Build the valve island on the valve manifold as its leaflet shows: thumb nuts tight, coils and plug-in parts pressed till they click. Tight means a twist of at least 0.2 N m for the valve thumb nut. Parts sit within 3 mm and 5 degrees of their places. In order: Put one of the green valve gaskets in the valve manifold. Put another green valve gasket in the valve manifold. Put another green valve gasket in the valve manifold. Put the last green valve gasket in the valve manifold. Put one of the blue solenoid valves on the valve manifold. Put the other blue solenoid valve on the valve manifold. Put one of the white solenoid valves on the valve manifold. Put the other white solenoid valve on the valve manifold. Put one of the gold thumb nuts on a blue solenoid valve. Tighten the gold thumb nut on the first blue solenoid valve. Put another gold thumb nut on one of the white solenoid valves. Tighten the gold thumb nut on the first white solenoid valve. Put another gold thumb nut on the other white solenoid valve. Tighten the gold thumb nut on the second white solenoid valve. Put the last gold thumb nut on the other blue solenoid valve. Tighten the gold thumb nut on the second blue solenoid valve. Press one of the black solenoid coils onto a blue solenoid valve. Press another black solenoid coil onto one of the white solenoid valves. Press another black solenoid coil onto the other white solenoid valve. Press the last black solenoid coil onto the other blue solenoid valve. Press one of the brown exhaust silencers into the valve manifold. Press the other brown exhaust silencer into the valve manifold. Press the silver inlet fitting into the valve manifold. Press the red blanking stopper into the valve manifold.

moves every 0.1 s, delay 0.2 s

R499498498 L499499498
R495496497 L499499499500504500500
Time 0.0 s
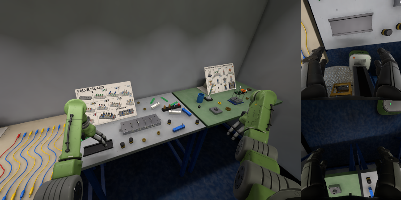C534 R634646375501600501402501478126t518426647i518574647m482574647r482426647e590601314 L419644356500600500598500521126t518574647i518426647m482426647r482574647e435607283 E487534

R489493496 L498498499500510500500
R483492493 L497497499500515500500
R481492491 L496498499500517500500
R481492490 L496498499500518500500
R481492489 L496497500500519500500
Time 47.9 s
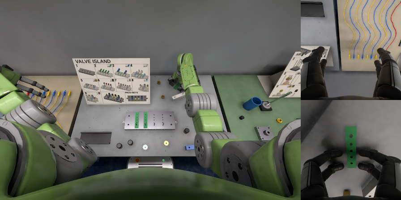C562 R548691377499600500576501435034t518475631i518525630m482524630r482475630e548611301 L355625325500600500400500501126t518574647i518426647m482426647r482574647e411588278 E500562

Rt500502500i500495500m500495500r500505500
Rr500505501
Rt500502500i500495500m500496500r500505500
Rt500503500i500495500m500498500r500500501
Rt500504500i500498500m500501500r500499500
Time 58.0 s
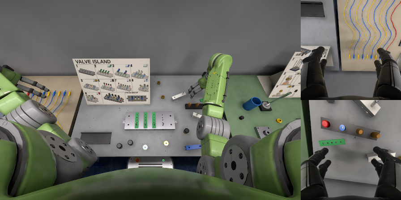C562 R581670352500600500403500475112t518436647i518564647m482564646r482436647e558619278 L355626325500600500400500501126t518574647i518426647m482426647r482574647e411589278 E500562

R522512502
R509509500
R503505499
R501502499
R501501500
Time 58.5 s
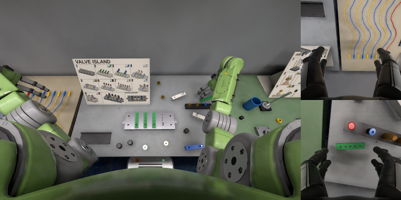C562 R595676353500600500404500471112t518436647i518564647m482564646r482436647e565619283 L355625325500600500400500501126t518574647i518426647m482426647r482574647e411589278 E500562

hold
R501500499
hold
R500500499
hold
hold
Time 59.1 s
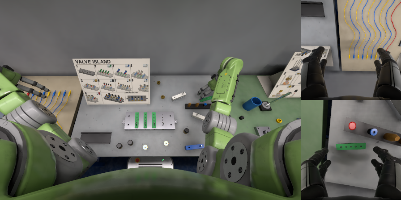C562 R596677353501600501404501472112t518436647i518564647m482564646r482436647e565619283 L355625325500600500400500501126t518574647i518426647m482426647r482574647e411589278 E500562

hold
R499507501500499500500
R498514503501498500500
R499519502
R500521500
R501516499
R501510499
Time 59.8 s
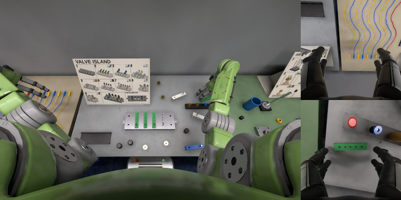C562 R595682354501600501405501470112t518436647i518564647m482564646r482436647e565621283 L355626325500600500400500501126t518574647i518426647m482426647r482574647e411589278 E500562

hold
R500501498
hold
hold
Rt500505500i500497500m500497500r500503500
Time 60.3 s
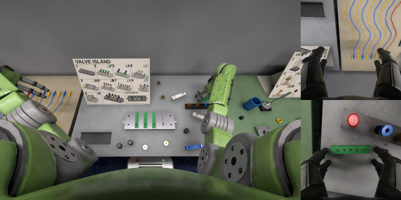C562 R595687355501600502405501470112t518436647i518564647m482564646r482436647e565623283 L355626325500600500400500501126t518574647i518426647m482426647r482574647e411589278 E500562

Rt500510500i500491500m500491500r500508500
Rt500513500i500488500m500487500r500512500
Rt500509500i500487500m500487500r500512500
R500501499i500487500m500487499r500512500
Rt500492500i500500501m500488495r500513497
R501500499m500494499r500511495
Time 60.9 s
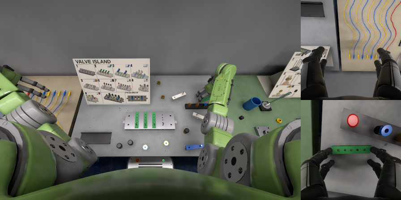C562 R595687355501600502405501470093t518447647i518555646m482551646r482447646e565623283 L355626325500600500400500501126t518574647i518426647m482426647r482574647e411589278 E500562

Rm500496497
R501501499t500508500i500491500m500494499r500505500
Rt500514500i500484500m500488497r500509500
Rt500514500i500482500m500489497r500511499
Rt500509500i500487500m500494496r500506497
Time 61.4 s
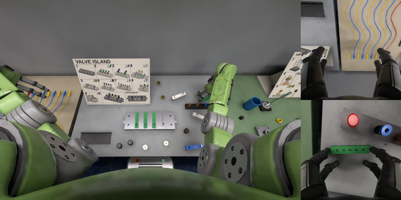C562 R595687355500600501405501470094t518444647i518554646m482538642r482462643e565623283 L355625325500600500400500501126t518574647i518426647m482426647r482574647e411589278 E500562

Rt500509500i500487500m500500499
Rt500507500i500488500m500497494r500503494
R501501500t500508500i500487499m500495493r500505493
R501500503499500500500t500510500i500485499m500494493r500505494
R501500507t500512500i500482499m500496496r500504496
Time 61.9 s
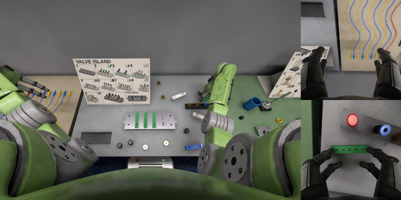C562 R595687355500600501405501470078t518452646i518546646m482528636r482472637e565622284 L355626325500600500400500501126t518574647i518426647m482426647r482574647e411589278 E500562

R501500510t500517498i500478492m500493495r500507493
R500501508i500479492m500495496r500505494
R500501505501500500500t500514499i500483494m500500499r500500498
R500500502t500513498r500497500
Rt500517498i500476496m500499500r500500499
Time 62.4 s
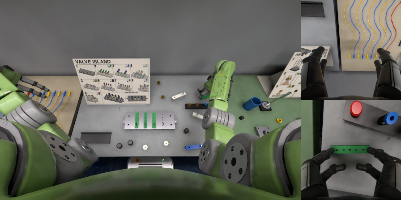C562 R595687359501600500405501470079t519452646i518547643m482519628r482481628e566621287 L355626325500600500400500501126t518574647i518426647m482426647r482574647e411589278 E500562

Rt500523497i500470494m500493497r500506498
Ri500468493r500507497
Rt500525496i500467492m500494497r500506498
hold
hold
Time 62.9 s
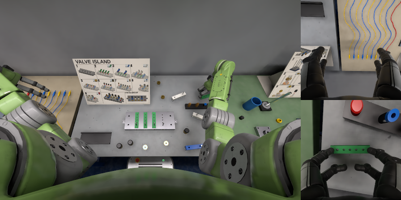C562 R595687359501600501405501470081t519451646i518547643m482515626r482484626e566621288 L355625325500600500400500501126t518574647i518426647m482426647r482574647e411589278 E500562

Rt500513499i500483498m500501500r500499500
Rt500501500i500499500
Rt500499500i500501501m500502500r500498500
R500499499t500499501i500502503m500503501r500498501
R500494499t500498501i500503503m500503501r500497500
R500488499t500497501i500503502m500503501r500496500
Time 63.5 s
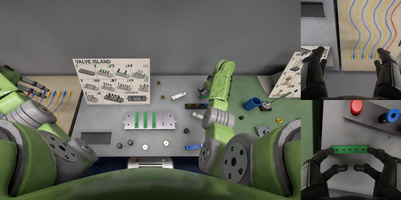C562 R595687359501600501405501470082t519450646i518548643m482514625r482484625e566621288 L355626325500600500400500501126t518574647i518426647m482426647r482574647e411589278 E500562

R501485499t500487502i500509501m500514506r500486507
R501487499t500483501i500512500m500522519r500476520
R500493499t500485499i500512500m500532519r500472518
R500497499t500491499m500530512r500475511
Rt500495499i500503500m500524503r500477503
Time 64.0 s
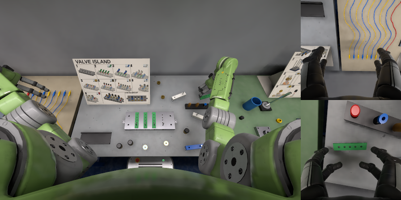C562 R595681359501600501405501470111t519433648i518560646m482534640r482464640e566619287 L355625325500600500400500501126t518574647i518426647m482426647r482574647e411589278 E500562

hold
R501500499500499501500t500503500i500495501m500495500r500507500
R501498498500494501500t500509500i500490501m500488500r500512500
R501496498500487500500t500514500i500487501m500488500r500512500
R502496496500474500500t500514499i500488500m500488498r500511497
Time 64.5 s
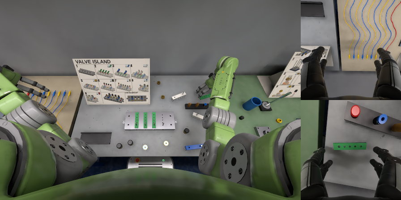C562 R595681359500600501405500468117t519429647i518562646m482557647r482445647e566619287 L355626325500600500400500501126t518574647i518426647m482426647r482574647e411589278 E500562

R502497495500462500500t500511499i500489500m500488493r500512491
R502497494501454500500t500508500i500489495m500487488r500513487
R503497494501450500500t500509500i500488491m500488487r500512488
R503499494500450500500t500510498i500487485m500489491r500511493
R503500494500451500500t500511494i500489489m500491496r500503497
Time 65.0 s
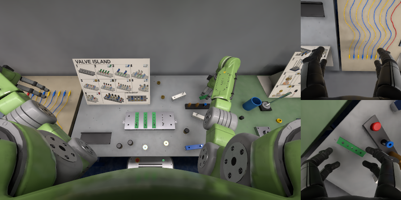C562 R596679357499600502443501418078t519449647i518542644m482535637r482466636e566617286 L355626325500600500400500501126t518574647i518426647m482426647r482574647e411589278 E500562

R503500495500457500500t500510490i500490494m500498499r500502499
R502500496500465500500t500512487i500497498m500497500r500503500
R502500497500477500500t500511490i500496499r500503500
R501501497500487500500t500509494
R501500498500493500500t500503500m500498499r500502499
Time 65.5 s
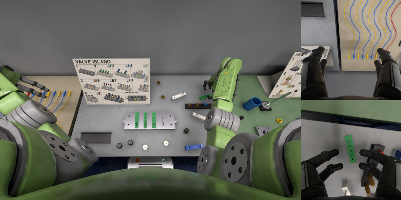C562 R597679355498600501518501402044t519468634i518527631m482526631r482473631e566615284 L355625325500600500400500501126t518574647i518426647m482426647r482574647e411589278 E500562

Rt500496504i500494498m500494498r500506498
R500499499501499500500t500502500i500499500m500500499r500501500
R500500499m500502500r500499500
Rm500503501
hold
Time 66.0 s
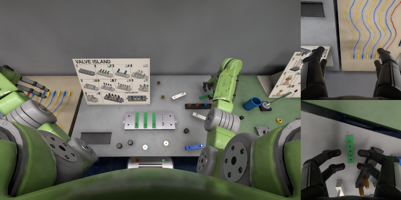C562 R597679355499600501528501404035t519473632i518523630m482523630r482477630e566615284 L355626325500600500400500501126t518574647i518426647m482426647r482574647e411589278 E500562

Ri500501500
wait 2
R500505500500499500500
R500511501
R500517500500499500500
R501520499
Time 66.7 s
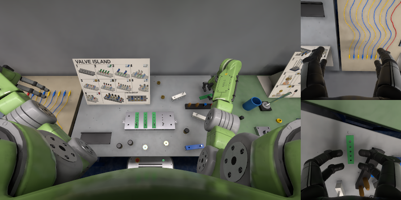C562 R597681355498600501529501404034t519475631i518525631m482525631r482476630e566616284 L355625325500600500400500501126t518574647i518426647m482426647r482574647e411589278 E500562

R501519499
R501515499
R500510499
R500505499500500500500
R501502499
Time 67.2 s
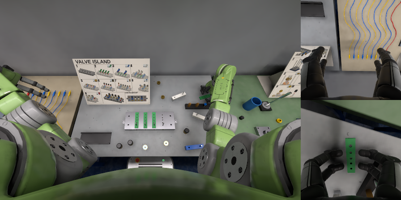C562 R597691355498600500529501404034t519475631i518525631m482525631r482476630e566618285 L355625325500600500400500501126t518574647i518426647m482426647r482574647e411589278 E500562

hold
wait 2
Rt500505500i500495500m500495500r500505500
hold
R500501499i500495500m500495500
Rt500502500i500495500m500495500r500505500
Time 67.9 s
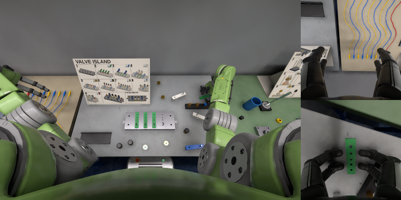C562 R597691355499600501529501404032t519477631i518524630m482524630r482476630e567619285 L355626325500600500400500501126t518574647i518426647m482426647r482574647e411589278 E500562

Rt500502500i500495500m500495500
Rt500502500i500495500m500495500r500505500
Rt500503500i500496500m500498500r500500501
Rt500499500i500500501m500499500
Rt500501499i500497498m500497498r500504498
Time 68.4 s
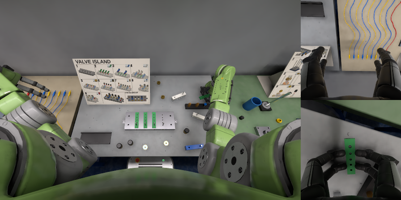C562 R597691356499600501529501404019t519482630i518516630m482517630r482483630e566619285 L355626325500600500400500501126t518574647i518426647m482426647r482574647e411589278 E500562

Rt500502498i500495497m500495497r500506497
hold
Rt500502499
Ri500496499m500496499
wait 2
R500493499
R498485499500501500500
R491477500500504500500
R482473501500508500500
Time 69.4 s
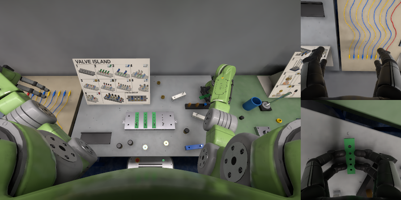C562 R597689355499600500529501404017t519482630i518515630m482516630r482483630e566619285 L355626325500600500400500501126t518574647i518426647m482426647r482574647e411589278 E500562

R471472502500514500500
R460475502500520500500i500496498
R452479500500525500500
R446482496499528500500
R443485491499532501500
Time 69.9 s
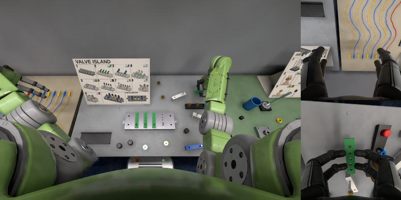C562 R581676357500600502504502400017t519482630i518515630m482516630r482483630e561617282 L355625325500600500400500501126t518574647i518426647m482426647r482574647e411589278 E500562

R442487486500534501500
R442490479500536501500m500495498
R444492472499537501500
R448494464499537501500
R452495458499537501500
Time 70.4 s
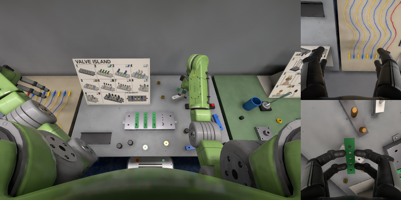C562 R550669349501600502444502417017t519482630i518515630m482516630r482483630e550620274 L355626325500600500400500501126t518574647i518426647m482426647r482574647e411589278 E500562

R458497453499536501500
R463499450499534501500t500501500
R470500451499530501500e503505466
R476501455499526501500e507501468
R482502462499521501500m500496498e508499473
